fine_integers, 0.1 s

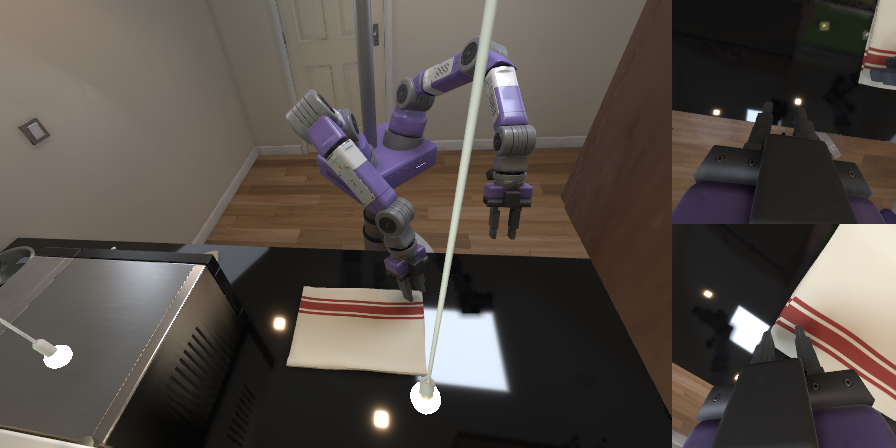R 533 -333 43, 31 0 -95, 0 -100 0, 32. L 596 -96 138, 30 -30 -91, -71 -70 0, 32. Camera 865 -706 754, -64 35 -68, 58 81 -13
53266,-33347,4296,31013,16,4874,3172,59585,-9625,13845,26924,-11205,5925,3201

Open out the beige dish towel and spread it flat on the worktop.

53479,-33337,3844,31014,17,4871,3172,59567,-9610,13865,26925,-11203,5927,3201
